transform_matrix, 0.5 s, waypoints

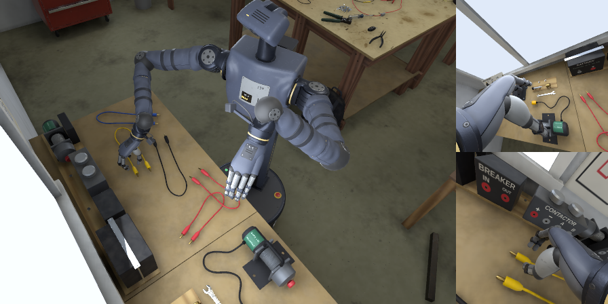R 513 -371 49, 7 12 -99, 87 -49 0, 35, tips 15 22 124, 24 73 125, 7 72 125, -10 40 66, -22 39 60. L 587 170 461, 0 0 -100, -100 0 0, 96, tips 15 12 123, 21 -106 124, 4 -106 125, -13 -107 122, -28 -104 102. Base. Camera 1071 362 1248, -55 -27 -79, -49 87 5
right matrix: 0.483 0.873 0.065 0.513 0.865 -0.487 0.119 -0.371 0.136 -0.001 -0.991 0.049; gripper: 0.035; thumb: 0.015 0.022 0.124; index: 0.024 0.073 0.125; middle: 0.007 0.072 0.125; ring: -0.010 0.040 0.066; little: -0.022 0.039 0.060
left matrix: 0.000 -1.000 0.000 0.587 -1.000 0.000 0.000 0.170 0.000 0.000 -1.000 0.461; gripper: 0.096; thumb: 0.015 0.012 0.123; index: 0.021 -0.106 0.124; middle: 0.004 -0.106 0.125; ring: -0.013 -0.107 0.122; little: -0.028 -0.104 0.102
base: 0.000 0.000 0.000

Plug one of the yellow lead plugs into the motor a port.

right matrix: 0.484 0.873 0.056 0.514 0.868 -0.487 0.098 -0.371 0.112 0.001 -0.994 0.014; gripper: 0.036; ring: -0.010 0.040 0.067; little: -0.021 0.039 0.060
